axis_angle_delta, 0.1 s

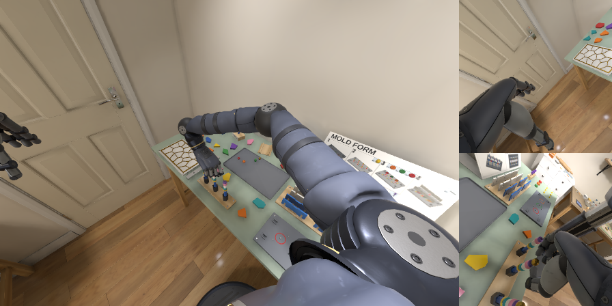R 520 -199 147, 0 0 -100, -96 -27 0, 12, tips 17 27 106, 17 66 108, 6 43 74, -10 40 66, -22 39 59. L 549 216 439, 0 0 -100, -100 0 0, 96, tips 15 12 123, 21 -106 124, 4 -106 125, -13 -107 122, -28 -104 102. Base. Head -31 44. Camera 121 -43 668, 62 -37 -69, -51 -86 0

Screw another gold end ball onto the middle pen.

right position: 0.0 0.0 0.1; rotation: -0.65 -0.62 -0.43 0.1; gripper: 0.7; thumb: 0.0 0.5 0.0; index: 0.0 -0.5 0.0; middle: 0.0 0.0 0.0; ring: 0.0 0.0 -0.1; little: 0.0 0.0 0.0
left position: 0.0 0.0 0.0
base: 0.0 0.0 0.0
head: 0.1 0.1
